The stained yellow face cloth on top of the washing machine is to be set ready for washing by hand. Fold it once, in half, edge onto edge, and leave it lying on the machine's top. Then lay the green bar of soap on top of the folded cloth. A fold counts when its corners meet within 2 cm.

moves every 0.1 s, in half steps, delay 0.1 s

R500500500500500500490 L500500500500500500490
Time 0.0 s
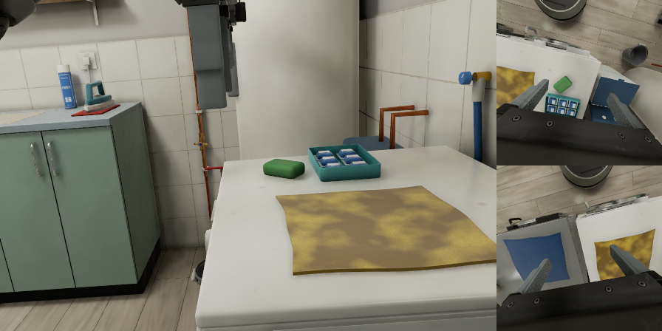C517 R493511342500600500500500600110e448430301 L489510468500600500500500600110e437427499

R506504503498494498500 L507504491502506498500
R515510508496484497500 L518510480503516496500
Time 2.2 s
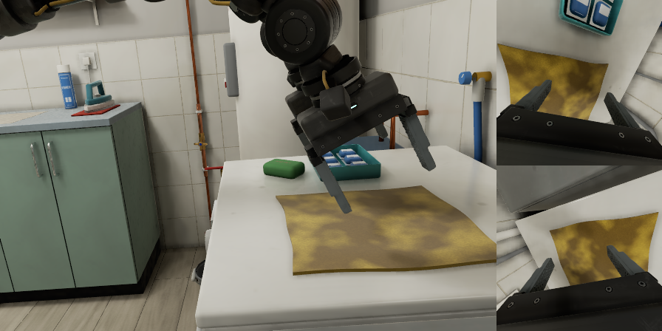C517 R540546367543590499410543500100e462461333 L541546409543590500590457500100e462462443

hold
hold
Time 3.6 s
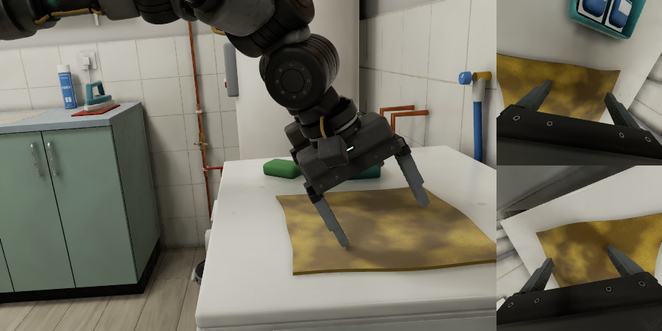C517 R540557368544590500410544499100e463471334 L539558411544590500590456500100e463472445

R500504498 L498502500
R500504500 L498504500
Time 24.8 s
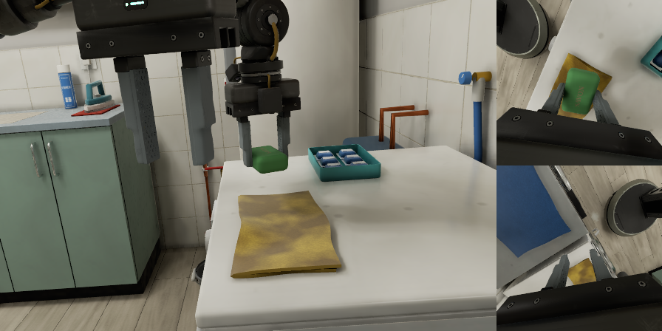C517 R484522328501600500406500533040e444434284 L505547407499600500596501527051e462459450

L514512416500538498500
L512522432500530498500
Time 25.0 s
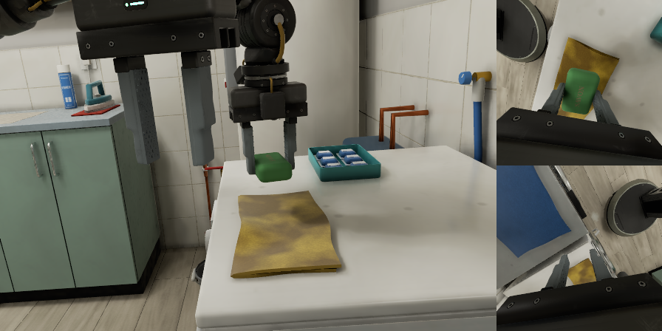C517 R484522328501600500406500533040e444434284 L506548398500600500599500514051e461460439

L508534451500520500500
L506548467500510500500
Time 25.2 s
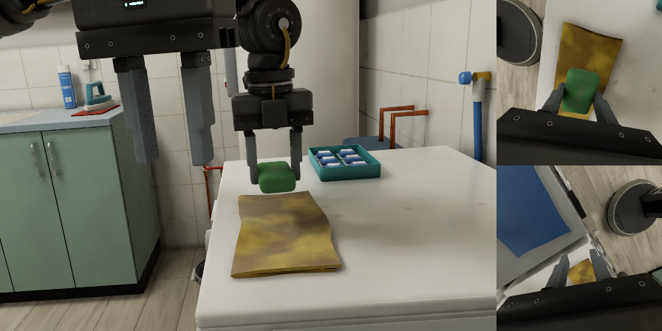C517 R484522328501600501406500533040e444434284 L507550392500600500600500504051e459462430

L504554481
L503552492500502498500
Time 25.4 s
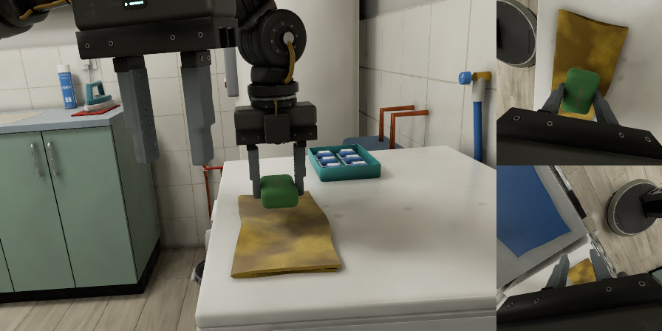C517 R484522328501600500406500533040e444434284 L508555389499600500600501501051e458467424

L502542498
L500524500
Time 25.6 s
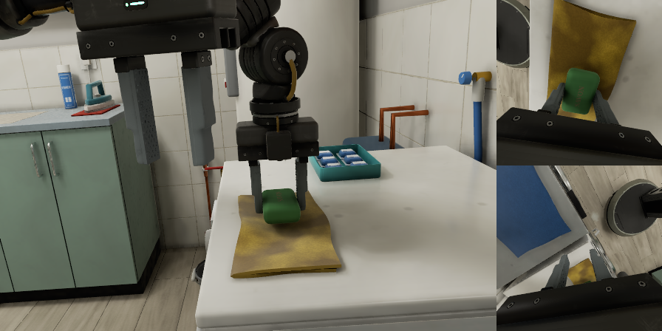C517 R484522328501600500406500533040e444434284 L508560388500600500600500500051e457471422

hold
hold
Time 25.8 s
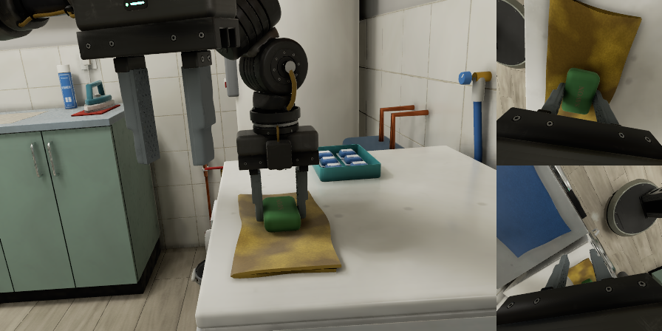C517 R484522328501600500406500533040e444434284 L508562388500600500600500500051e457473422

hold
hold
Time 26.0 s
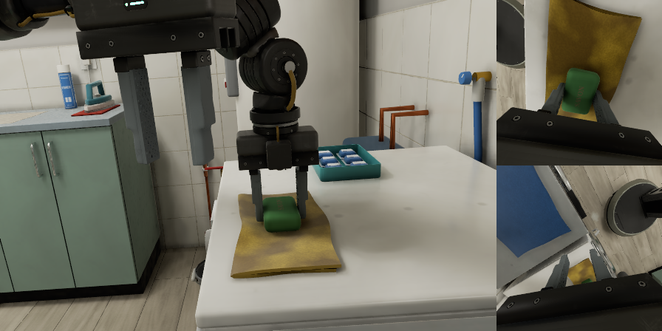C517 R484522328501600500406500533040e444434284 L508562388500600500600500500051e457473422

L498500500500500500521
hold
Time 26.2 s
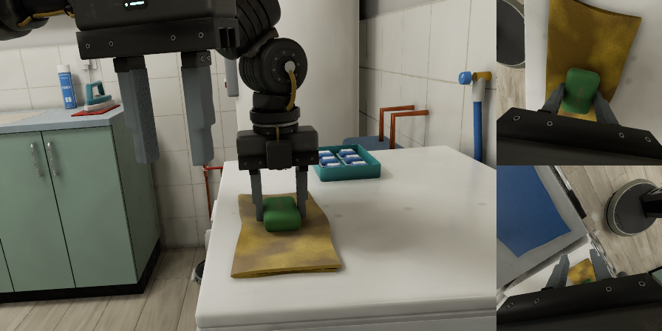C517 R484522328501600500406500533040e444434284 L508562388500600500600500500051e457473422

hold
hold
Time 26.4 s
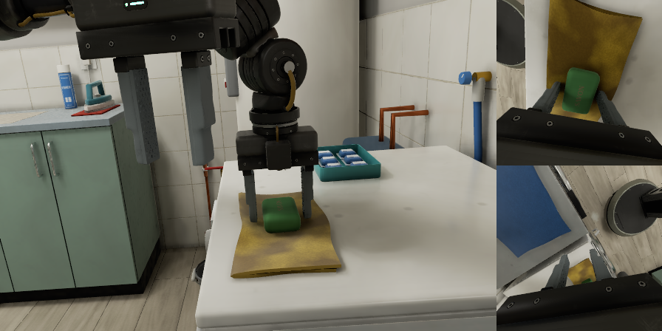C517 R484522328501600500406500533040e444434284 L508562388500600500600500500072e457473422

L500496500
L500476500
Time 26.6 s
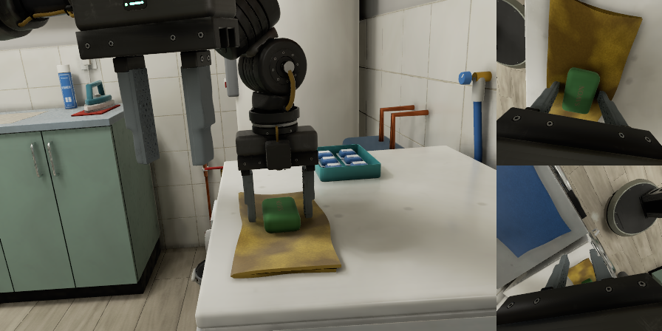C517 R484522328501600500406500533040e444434284 L508562388500600500600500500072e457473422

L498450502
L495428507
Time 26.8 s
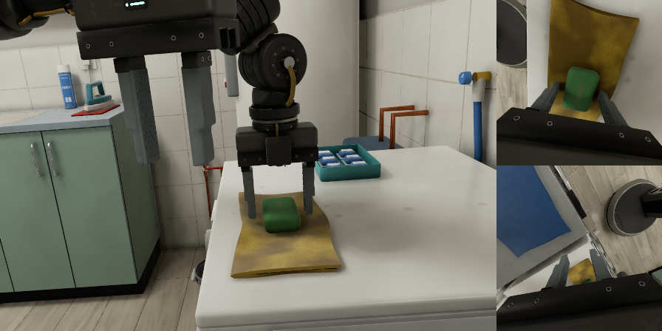C517 R484522328501600500406500533040e444434284 L508560388500600500600500500072e457472422

L488420516498498500500
L476418531
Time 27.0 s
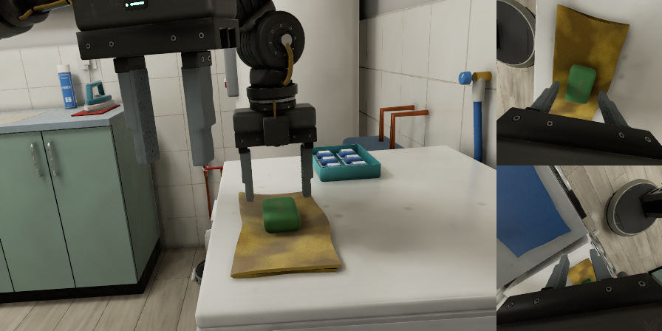C517 R484522328501600501406500533040e444434284 L507552389500600500600500500072e458467424

L464420549500500502500
L455424560
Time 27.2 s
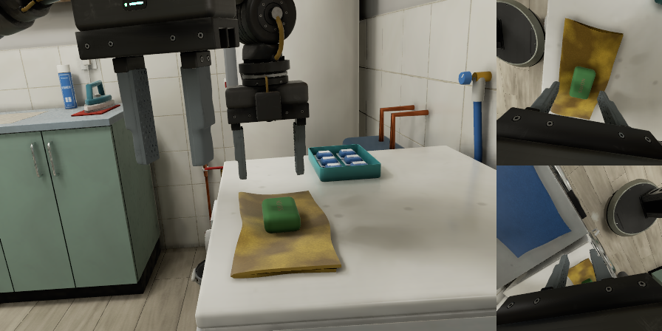C517 R484522328501600501406500533040e444434284 L505544392501600500600499501072e459460430

L451426563e496426595
L451428563e487426592
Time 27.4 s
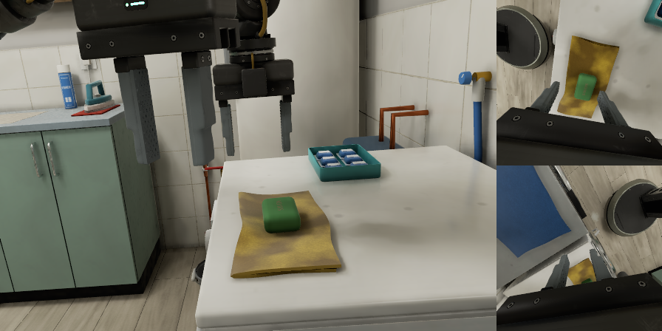C517 R484522328500600501406500533040e444434284 L500537398500600500600500501072e459453439

L451430561e480424579
L458440552e478438565
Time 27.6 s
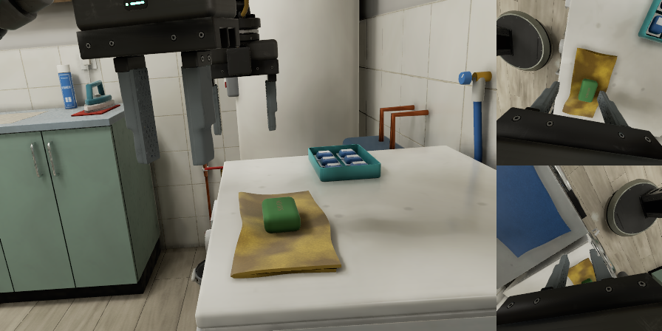C517 R484522328501600501406500533040e444434284 L496530404501600500600499501072e458445449

L467456540e482456549
L481476523
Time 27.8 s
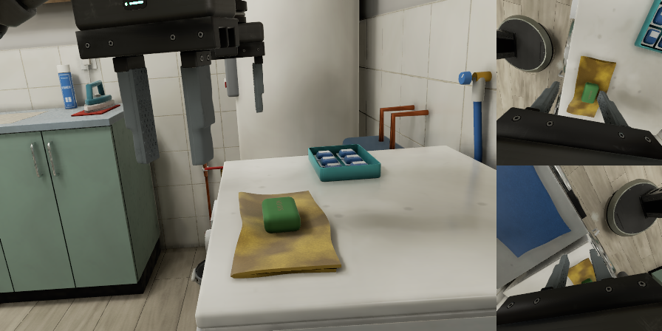C517 R484521328501600500406500533040e444434284 L492524409501600500600499500072e456439456

hold
hold
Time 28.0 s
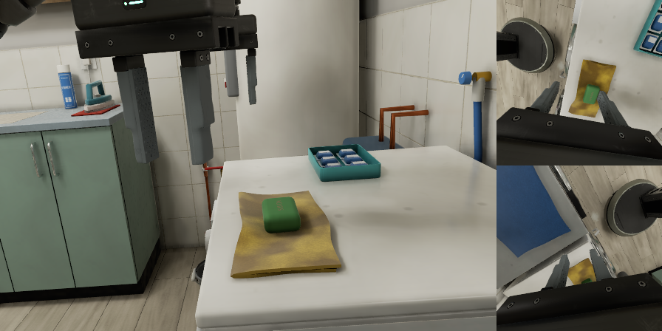C517 R484521329501600500406500533040e444434284 L490522411500600500600500501072e455436459

hold
hold
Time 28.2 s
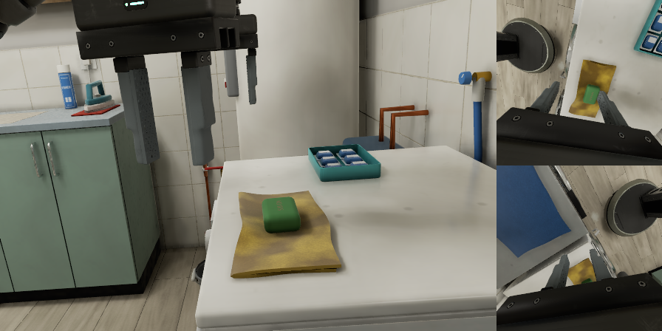C517 R484522328501600501406500533040e444434284 L490522411500600500600500501072e455436459

hold
hold
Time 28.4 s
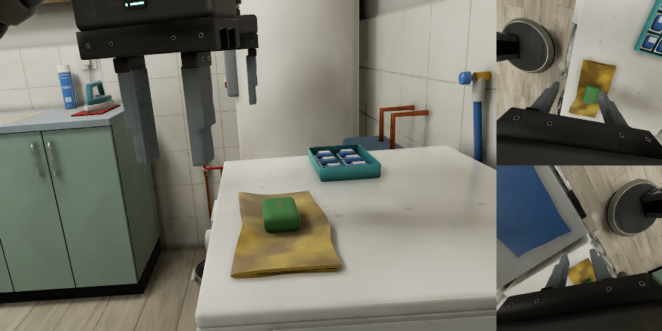C517 R484522328501600500406500533040e444434284 L490522411500600500600500501072e455436459

hold
hold
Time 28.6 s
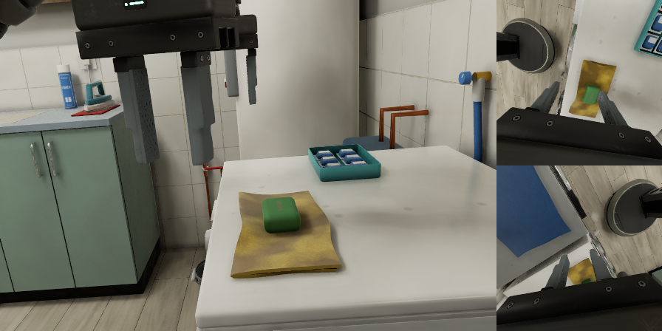C517 R484522328501600500406500533040e444434284 L490522411500600500600500501072e455436459

hold
hold
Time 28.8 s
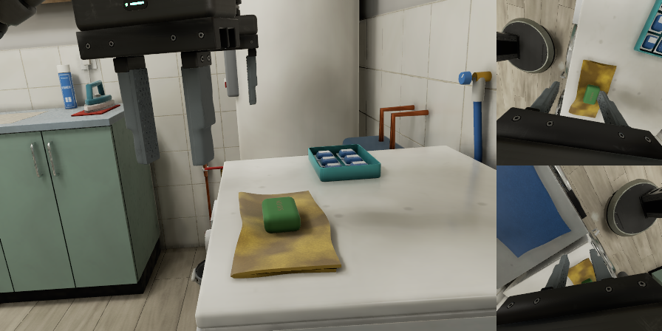C517 R484522328501600500406500533040e444434284 L490522411500600500600500501072e455436459

hold
hold
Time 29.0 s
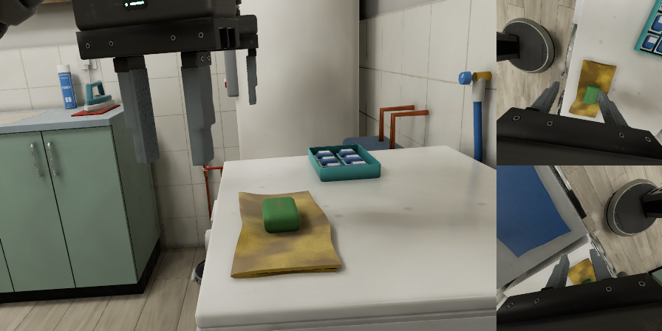C517 R484522328501600500406500533040e444434284 L490522411500600500600500501072e455436459

hold
hold
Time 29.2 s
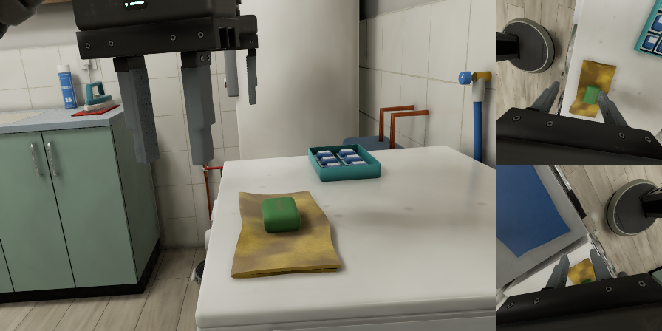C517 R484522328501600500406500533040e444434284 L490522411500600500600500501072e455436459

hold
hold
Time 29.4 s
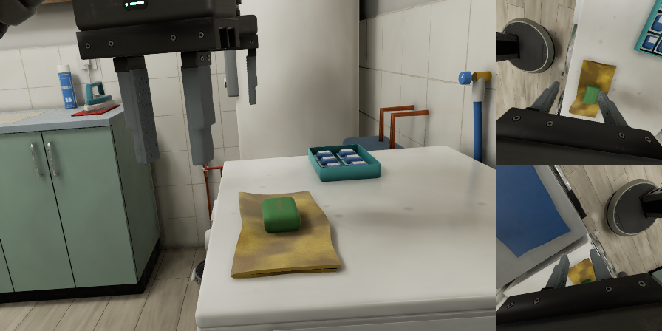C517 R484522328501600500406500533040e444434284 L490522411500600500600500501072e455436459

done
